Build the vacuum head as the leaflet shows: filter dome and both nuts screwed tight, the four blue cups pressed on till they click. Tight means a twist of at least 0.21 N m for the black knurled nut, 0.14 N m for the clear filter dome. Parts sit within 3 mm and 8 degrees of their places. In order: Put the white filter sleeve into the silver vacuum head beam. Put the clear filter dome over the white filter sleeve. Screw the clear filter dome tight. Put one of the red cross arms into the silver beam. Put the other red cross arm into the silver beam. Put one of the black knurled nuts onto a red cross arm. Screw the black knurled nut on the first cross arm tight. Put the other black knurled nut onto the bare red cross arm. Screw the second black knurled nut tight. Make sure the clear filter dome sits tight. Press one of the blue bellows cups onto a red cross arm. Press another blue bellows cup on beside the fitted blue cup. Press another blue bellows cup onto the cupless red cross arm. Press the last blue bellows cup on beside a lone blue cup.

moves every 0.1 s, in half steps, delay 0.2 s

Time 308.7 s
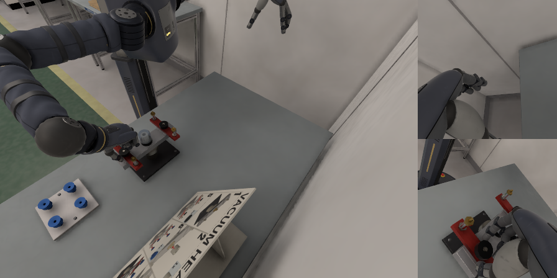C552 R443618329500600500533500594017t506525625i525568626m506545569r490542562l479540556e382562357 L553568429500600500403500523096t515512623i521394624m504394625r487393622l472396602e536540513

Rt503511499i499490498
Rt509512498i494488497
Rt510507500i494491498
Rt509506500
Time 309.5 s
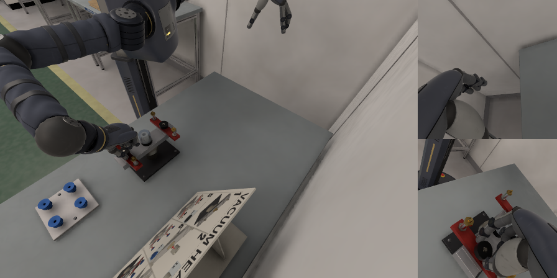C552 R443617329500600500533500594005t503533624i528561626m506545569r490542562l479540556e382562357 L553568429500600500403500523096t515512623i521394624m504394625r487393622l472396602e536540513

Rt512508497i493491496
Rt512510497i494490496
Ri495489497
Rt505500500i496500500
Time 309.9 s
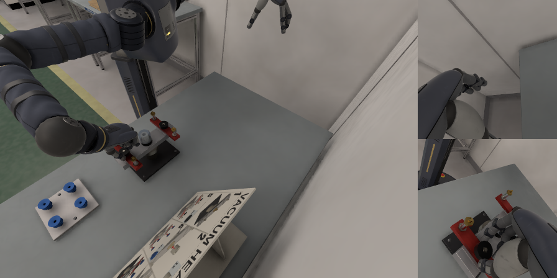C552 R443618329500600500533500594012t511528624i519565626m506545569r490542562l479540556e382562357 L553568429500600500403500523096t515512623i521394624m504394625r487393622l472396602e536540513

Rt502498500i498502500
Rt502496499i500504499
Rt499497499i502503499
Rt493499500i508501500
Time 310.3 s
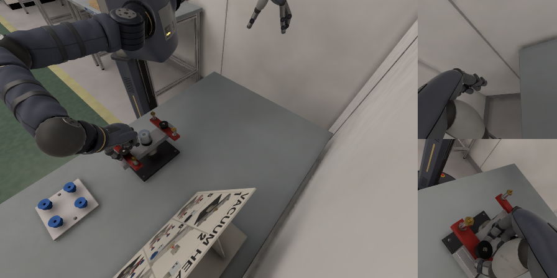C552 R443618329500600500533500594016t515526624i515568625m506545569r490542562l479540556e382562357 L553568429500600500403500523096t515512623i521394624m504394625r487393622l472396602e536540513

Rt486503500i513497500
Rt484507500i514493500
Rt490508500i510492500
Rt499509500i502491499
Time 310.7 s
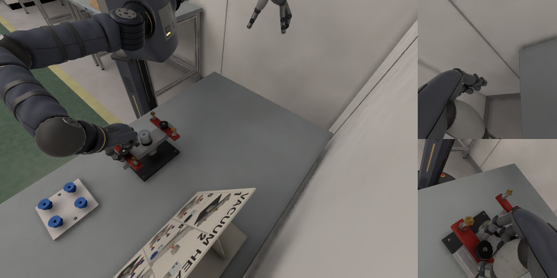C552 R443618329500600500533500594015t503527624i528567625m506545569r490542562l479540556e382562357 L553568429500600500403500523096t515512623i521394624m504394625r487393622l472396602e536540513

Rt506511499i495489498
Rt509512499i493488497
Rt509507500i494491498
Rt510506499
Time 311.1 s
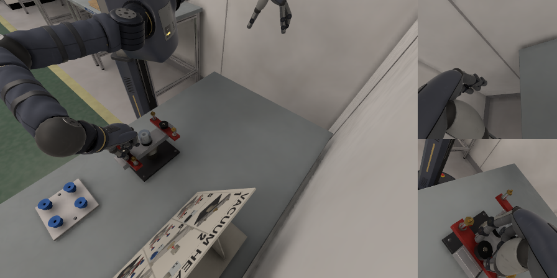C552 R443618329500600500533500594004t501534624i530560625m506545569r490542562l479540556e382562357 L553568429500600500403500523096t515512623i521394624m504394625r487393622l472396602e536540513

Ri494492497
Rt511507498i493492496
Rt512507498i493492496
Rt513508497i493491496
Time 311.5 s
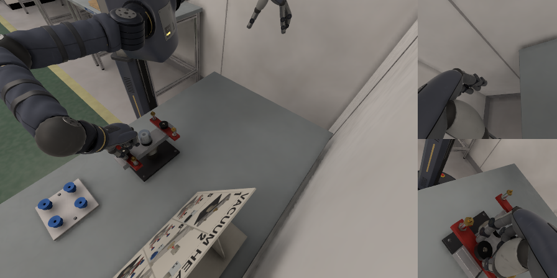C552 R443617329500600500533500594007t504531624i527562626m506545569r490542562l479540556e382562357 L553568429500600500403500523096t515512623i521394624m504394625r487393622l472396602e536540513

Rt512509497i493490497
Rt511511497i494489497
hold
Rt504500499i498500499
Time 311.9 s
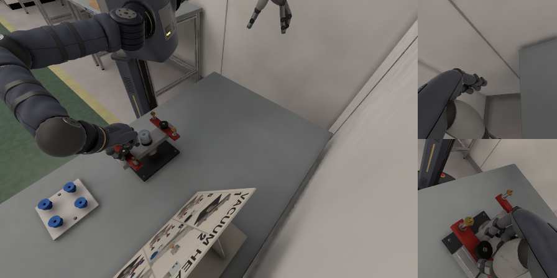C552 R443618329500600500533500594013t512527624i517566626m506545569r490542562l479540556e382562357 L553568429500600500403500523096t515512623i521394624m504394625r487393622l472396602e536540513

Rt502496499i499503499
Rt500496499i500503499
Rt495498500i505502500
Rt488502500i511498500
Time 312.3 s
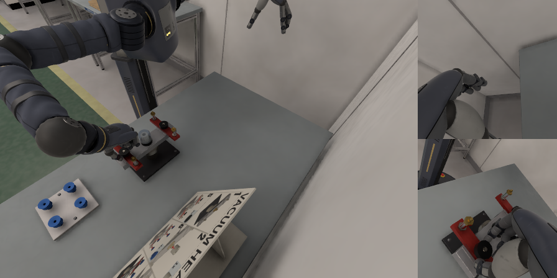C552 R443618329500600500533500594018t515524624i515569625m506545569r490542562l479540556e382562357 L553568429500600500403500523096t515512623i521394624m504394625r487393622l472396602e536540513

Rt485506500i515494500
Rt487508500i513493500
Rt495509500i505492500
Rt503511500i497490499
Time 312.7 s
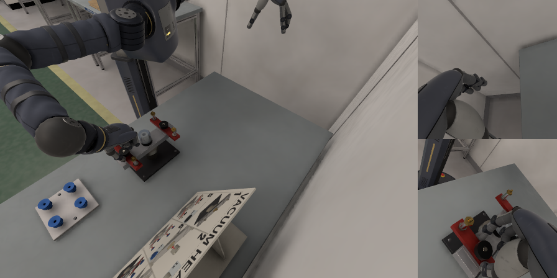C552 R443618329500600500533500594012t500528624i530565625m506545569r490542562l479540556e382562357 L553568429500600500403500523096t515512623i521394624m504394625r487393622l472396602e536540513

Rt509512499i493488497
Rt510507499
Rt510507499i494491497
Rt511506499
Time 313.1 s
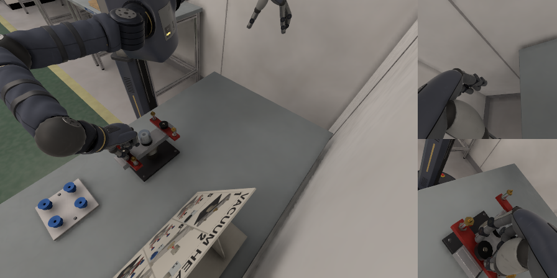C552 R443618329500600500533500594004t501534624i530561626m506545569r490542562l479540556e382562357 L553568429500600500403500523096t515512623i521394624m504394625r487393622l472396602e536540513

Rt511507499i493492497
Rt512507498i493491496
Rt512508497i492491496
Rt512509497i493490496
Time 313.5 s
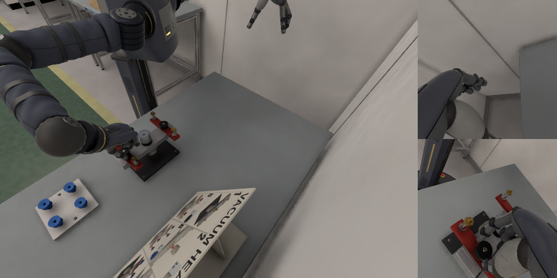C552 R443618329500600500533500594009t505530624i526564626m506545569r490542562l479540556e382562357 L553568429500600500403500523096t515512623i521394624m504394625r487393622l472396602e536540513

Rt511510497i494489497
Rt509511497i496488497
Rt503500500i496500500
Rt501497499i498502499
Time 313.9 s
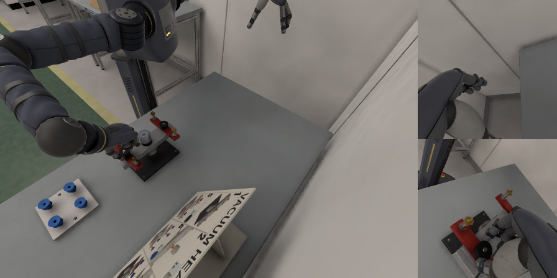C552 R443618329500600500533500594013t515528624i517566626m506545569r490542562l479540556e382562357 L553568429500600500403500523096t515512623i521394624m504394625r487393622l472396602e536540513

Rt500495499i500504499
Rt497497499i503503499
Rt491499500i509500500
Rt486504500i514496500
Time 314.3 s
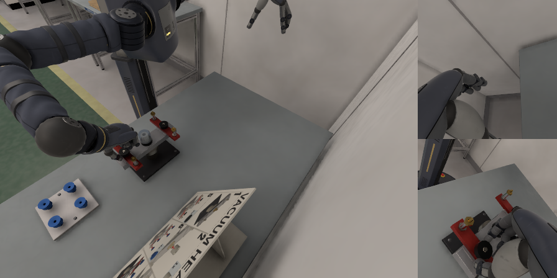C552 R443618329500600500533500594019t515524623i516570625m506545569r490542562l479540556e382562357 L553568429500600500403500523096t515512623i521394624m504394625r487393622l472396602e536540513

Rt485507500i514492500
Rt491509500i508492500
Rt500510500i500491499
Rt507512500i494489498
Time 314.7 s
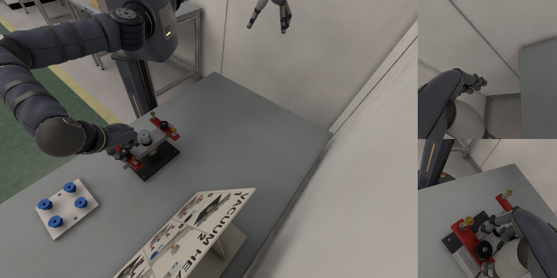C552 R443618329500600500533500594010t499529624i532563625m506545569r490542562l479540556e382562357 L553568429500600500403500523096t515512623i521394624m504394625r487393622l472396602e536540513

Rt509511499i493489497
Rt510506500i495492498
Rt510506499i495492497
Rt511506499i495492497
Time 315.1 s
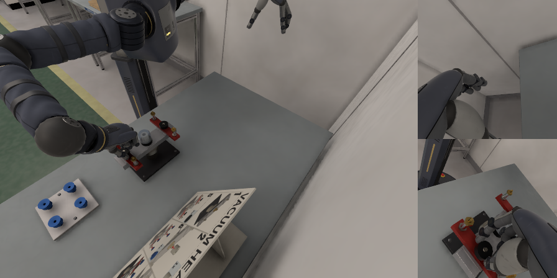C552 R442617329500600500533500594003t501534624i529560625m506545569r490542562l479540556e382562357 L553568429500600500403500523096t515512623i521394624m504394625r487393622l472396602e536540513

Rt511506498i493492497
Rt512507497i493492496
Rt512508497i493491496
Rt511509497i494490496
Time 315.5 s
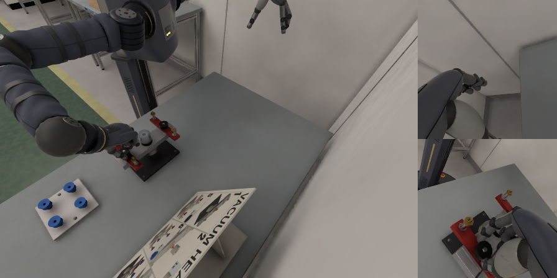C552 R443617329500600500533500594009t507530624i524564626m506545569r490542562l479540556e382562357 L553568429500600500403500523096t515512623i521394624m504394625r487393622l472396602e536540513

Rt510511497i495490497
hold
Rt502498500i497502500
Rt501495500i499504500
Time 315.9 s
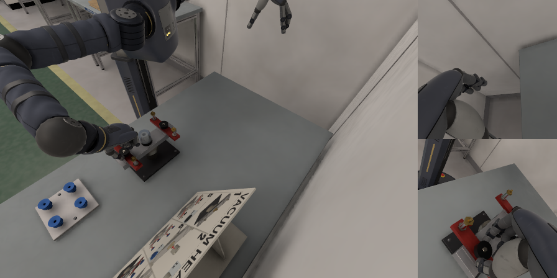C552 R443618329500600500533500594012t515528624i516566625m506545569r490542562l479540556e382562357 L553568429500600500403500523096t515512623i521394624m504394625r487393622l472396602e536540513

Rt499495500i500504500
Rt494498500i506502500
Rt487502500i512498500
Rt485507500i515494500
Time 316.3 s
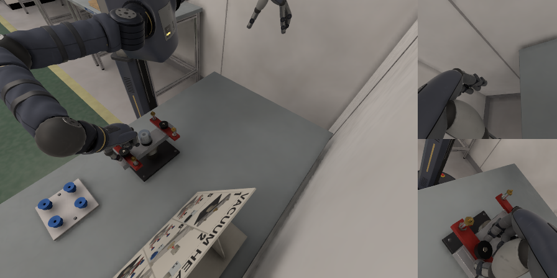C552 R443618329500600500533500594019t514524624i517570625m506545569r490542562l479540556e382562357 L553568429500600500403500523096t515512623i521394624m504394625r487393622l472396602e536540513

Rt489508500i511492500
Rt497509499i504491499
Rt505511499i497489498
Rt509512499i493488497
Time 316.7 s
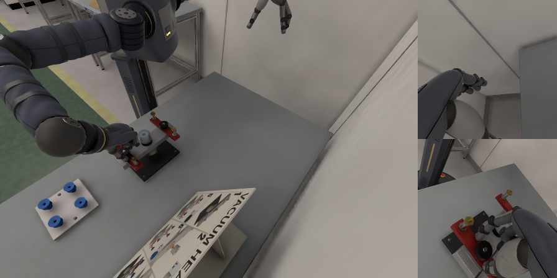C552 R443618329500600500533500594007t499531624i532562625m506545569r490542562l479540556e382562357 L553568429500600500403500523096t515512623i521394624m504394625r487393622l472396602e536540513

Rt510507500i494492498
Ri494492497
R500502500t510506499i494493497
Rt511506498i494493496
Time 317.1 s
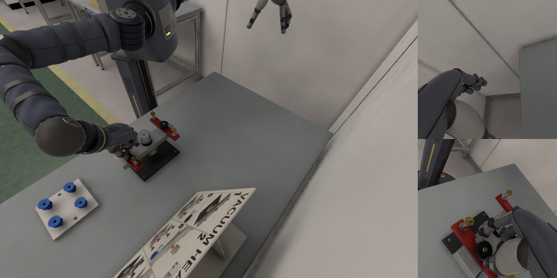C552 R443617329500600500533500594004t502534624i529560626m506545569r490542562l479540556e382562357 L553568429500600500403500523096t515512623i521394624m504394625r487393622l472396602e536540513

Rt512507498i493492497
Rt512508497i493492496
Rt512509497i493491497
Rt511510497i494490497
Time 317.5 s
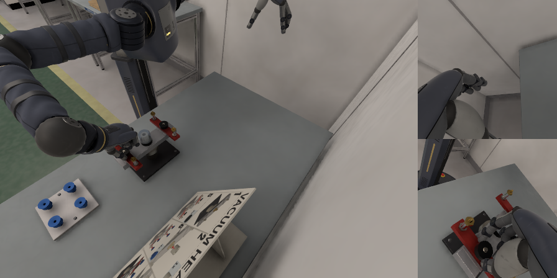C552 R442618329500600500533500594009t507530624i523564626m506545569r490542562l479540556e382562357 L553568429500600500403500523096t515512623i521394624m504394625r487393622l472396602e536540513

Rt511511497i496489497
Rt506499500i497501500
Rt505496500i498504500
Rt503495500i499504500
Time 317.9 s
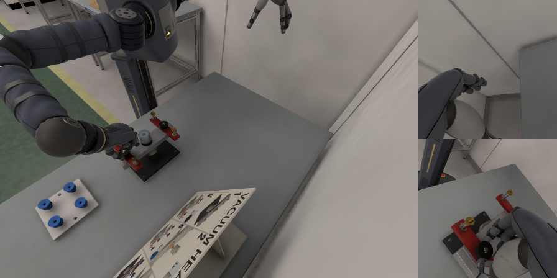C552 R442618329500600500533500594013t512528624i516566625m506545569r490542562l479540556e382562357 L553568429500600500403500523096t515512623i521394624m504394625r487393622l472396602e536540513

Rt497497500i503503500
Rt490500500i510499500
Rt485505500i515495500
Rt486508500i514493500
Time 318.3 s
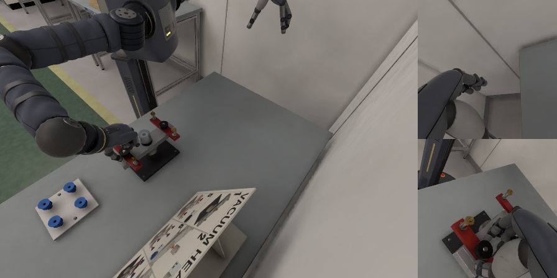C552 R443618329500600500533500594019t511524624i519570626m506545569r490542562l479540556e382562357 L553568429500600500403500523096t515512623i521394624m504394625r487393622l472396602e536540513

Rt493509499i506492499
Rt502510499i498490498
Rt508512499i494488497
Rt510507500i494491498
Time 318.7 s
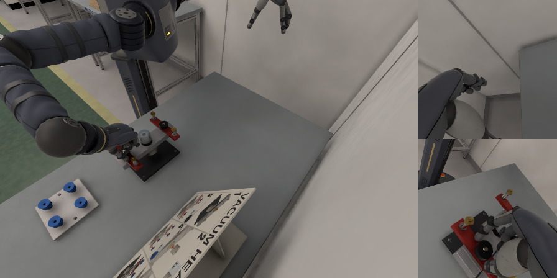C552 R443618329500600500533500594005t499533624i531561625m506545569r490542562l479540556e382562357 L553568429500600500403500523096t515512623i521394624m504394625r487393622l472396602e536540513

Rt509506500
Rt509506499i494492497
Rt510506499i494493497
Rt512506498i493493496
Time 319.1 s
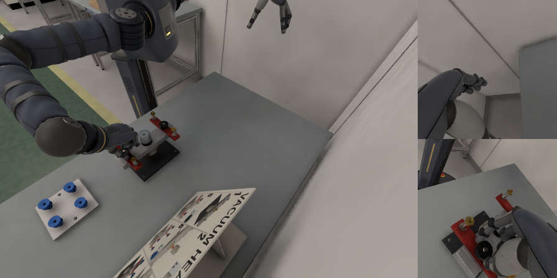C552 R443618329500600500533500594004t502534624i529560626m506545569r490542562l479540556e382562357 L553568429500600500403500523096t515512623i521394624m504394625r487393622l472396602e536540513

Rt514506498i493493497
Rt515506498i493492497
R502498500500502500500i493491497
Rt514509498i494490497
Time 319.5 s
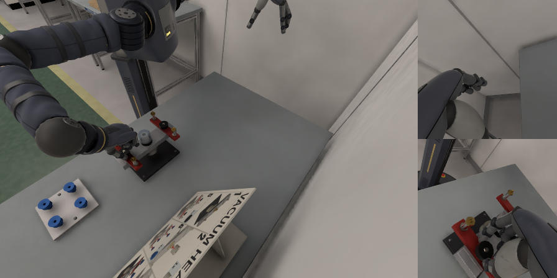C552 R442618329500600500533500594008t504531623i523564625m506545569r490542562l479540556e382562357 L553568429500600500403500523096t515512623i521394624m504394625r487393622l472396602e536540513

Rt511498501i495501500
Rt511496501i497504500
Rt510494501i498505500
Rt503497500i501503500
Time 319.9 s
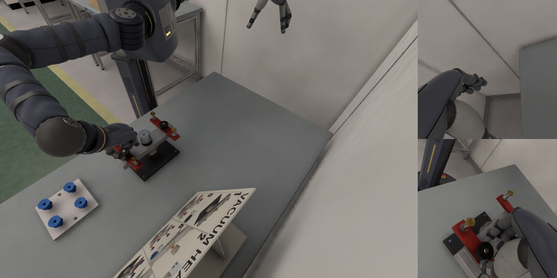C552 R442618329500600500533500594015t511526624i516568626m506545569r490542562l479540556e382562357 L553568429500600500403500523096t515512623i521394624m504394625r487393622l472396602e536540513

Rt493499500i507500500
Rt486504500i513497500
Rt484507499i514493499
Rt490509499i510492499
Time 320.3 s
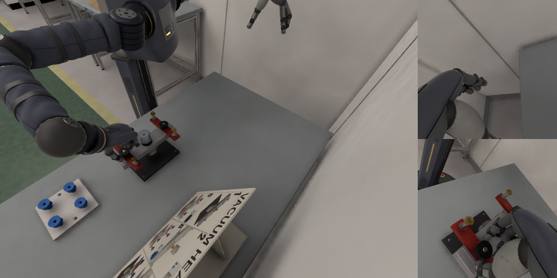C552 R443618329500600500534500594018t508524625i523569626m506545569r490542562l479540556e382562357 L553568429500600500403500523096t515512623i521394624m504394625r487393622l472396602e536540513

Rt499509500i502491499
R500500500t506511499i495489498
Rt509511499i493488497
Rt510507500i494491498
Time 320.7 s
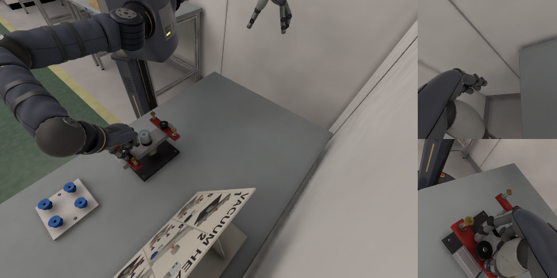C552 R443618329500600500534500594004t500533624i531561625m506545569r490542562l479540556e382562357 L553568429500600500403500523096t515512623i521394624m504394625r487393622l472396602e536540513

hold
Rt511507499i494492497
Rt511507498i493492496
Rt513507497i492492496
Rt514507497i492492496
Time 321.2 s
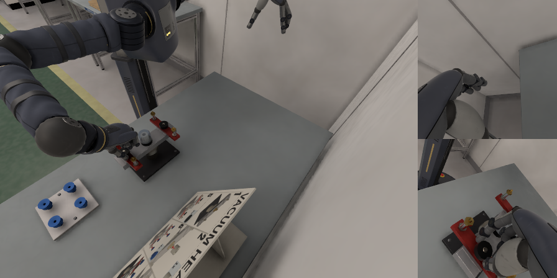C552 R442618329500600500534500594006t502533624i527562626m506545569r490542562l479540556e382562357 L553568429500600500403500523096t515512623i521394624m504394625r487393622l472396602e536540513

Rt514508498i493491497
Rt514509498i494490497
Ri496490497
Rt511507499i498491498
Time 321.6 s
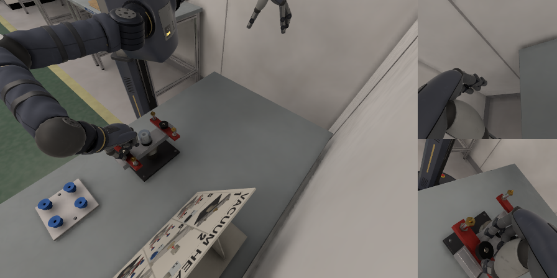C552 R442618329500600500533500594010t505530623i519565625m506545569r490542562l479540556e382562357 L553568429500600500403500523096t515512623i521394624m504394625r487393622l472396602e536540513

Rt510500500i498498499
Rt510494501i498505500
Rt509494501
hold
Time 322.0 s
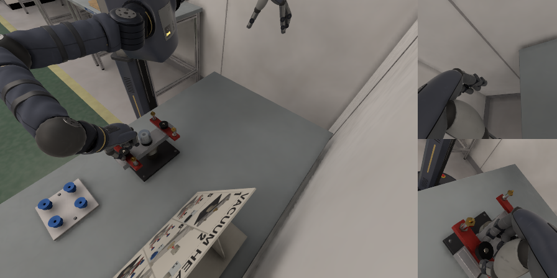C552 R442618329500600500533500594013t509528624i517566626m506545569r490542562l479540556e382562357 L553568429500600500403500523096t515512623i521394624m504394625r487393622l472396602e536540513

hold
hold
hold
Rm500500502r500500501
Rt499500500r500498503l500500502
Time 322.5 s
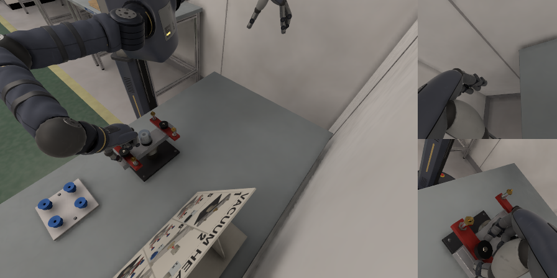C552 R443618329500600500534500594020t516523624i516570626m506545569r490542562l479540556e382562357 L553568429500600500403500523096t515512623i521394624m504394625r487393622l472396602e536540513

Rm500500502r500498504
Rt499498500i499502500m500500502
R500500502l500499501
Ri500502500m500500502
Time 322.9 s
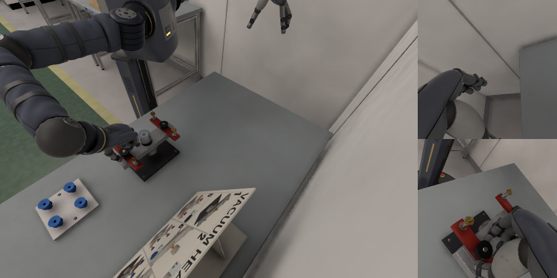C552 R443618329500600500534500594020t515523624i515571626m506545571r490540566l479540558e382562357 L553568429500600500403500523096t515512623i521394624m504394625r487393622l472396602e536540513

R502502502l500499501
Rm500499501
R500502500m500499501l501500501
hold
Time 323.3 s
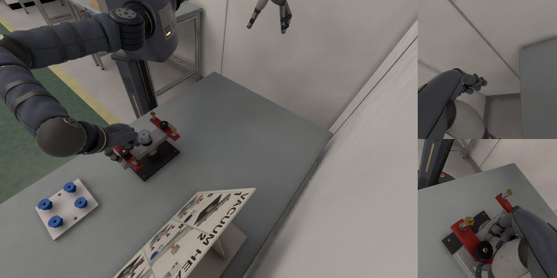C552 R443618329500600500534500594023t515521624i515573626m506545573r490540566l478539559e382562357 L553568429500600500403500523096t515512623i521394624m504394625r487393622l472396602e536540513

hold
hold
R500502502
hold
hold
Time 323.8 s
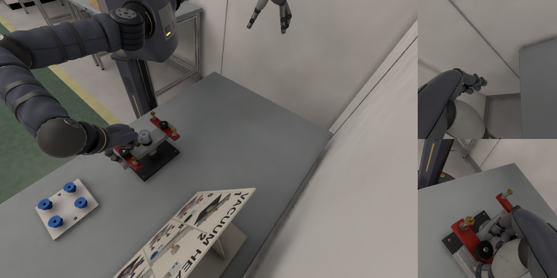C552 R443618329500600500534500594022t515521624i515573626m506544574r490540566l479539559e382562357 L553568429500600500403500523096t515512623i521394624m504394625r487393622l472396602e536540513

hold
R500502500
hold
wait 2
R500498500
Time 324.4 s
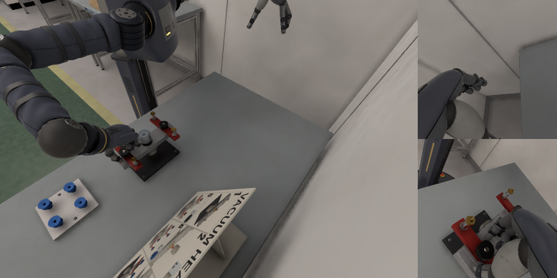C552 R443619329500600500534500594022t515521624i515573626m506544574r490540566l479539559e382562357 L553568429500600500403500523096t515512623i521394624m504394625r487393622l472396602e536540513

R500496500
R500496500
R500496500
R500494500
R500494500
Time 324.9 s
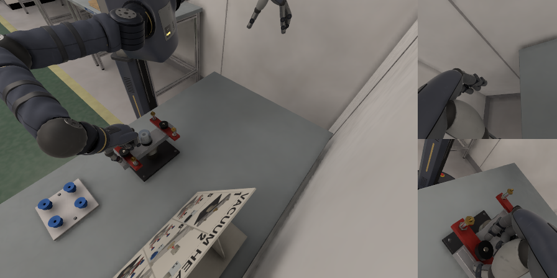C552 R443618329500600500534500594022t515521624i515573626m506544574r490540566l479539559e382562357 L553568429500600500403500523096t515512623i521394624m504394625r487393622l472396602e536540513

hold
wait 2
Rt500505500i499495500
hold
Rt500505500i500494500
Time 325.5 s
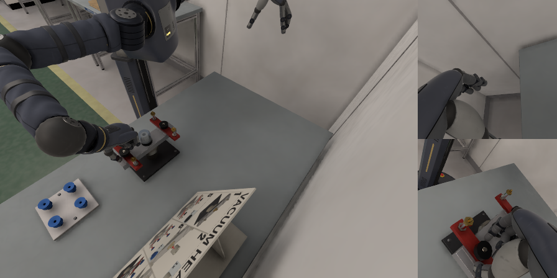C552 R443618329500600500534500594022t515521624i515573626m506544574r490540566l479539559e382562357 L553568429500600500403500523096t515512623i521394624m504394625r487393622l472396602e536540513

Rt500504500i500494500
Rt500499500i500494500
Rt500503499i500496499
Rt501508498i502491497m500500498r500500498l500500499
